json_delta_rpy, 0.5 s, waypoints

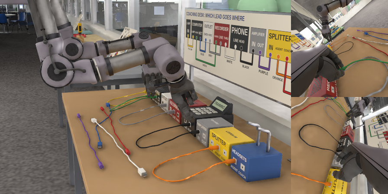R 503 -275 928, 40 -19 -90, 19 97 -12, 29, tips 15 25 124, 22 69 125, 5 69 125, -11 40 66, -27 38 60. L 453 111 910, 2 -23 -97, -6 97 -23, 6, tips 15 -36 124, 21 -58 126, 5 -58 125, -12 -42 56, -28 -39 51. Base. Camera 155 -1345 1291, 18 95 -26, 98 -19 0

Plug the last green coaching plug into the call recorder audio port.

{"right": {"position": {"x": 0.2, "y": -0.6, "z": 0.2}, "rotation": {"roll": 0.0, "pitch": 0.1, "yaw": 0.0}, "thumb": {"thumb_x": 0.1, "thumb_y": -0.2, "thumb_z": 0.0}, "index": {"index_x": -0.2, "index_y": 0.0, "index_z": 0.0}, "ring": {"ring_x": 0.1, "ring_y": 0.0, "ring_z": -0.1}, "little": {"little_x": -0.1, "little_y": 0.0, "little_z": 0.1}}, "left": {"position": {"x": -0.1, "y": -0.3, "z": 0.4}, "rotation": {"roll": 0.0, "pitch": 0.1, "yaw": 0.0}, "grip": 0.00, "thumb": {"thumb_x": 3.1, "thumb_y": -21.1, "thumb_z": -8.4}, "index": {"index_x": -1.0, "index_y": 12.2, "index_z": -4.4}, "middle": {"middle_x": 0.0, "middle_y": 9.0, "middle_z": -4.2}, "ring": {"ring_x": 0.2, "ring_y": 0.4, "ring_z": 0.7}, "little": {"little_x": 0.3, "little_y": 0.3, "little_z": 0.7}}, "base": {"forward": 17.3, "left": -0.4, "turn_left": -0.1}}
